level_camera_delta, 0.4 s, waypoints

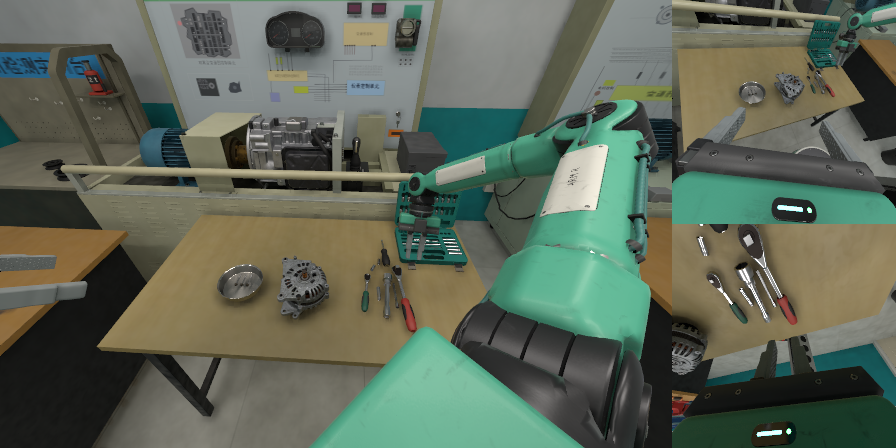R 234 548 552, -10 88 -47, 98 0 -22, 21. L -390 279 239, 46 61 64, 85 -11 -51, 110. Camera 734, 0 62 79, 100 0 0

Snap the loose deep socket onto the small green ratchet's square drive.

R510512489499500500500 L500501500500500500500
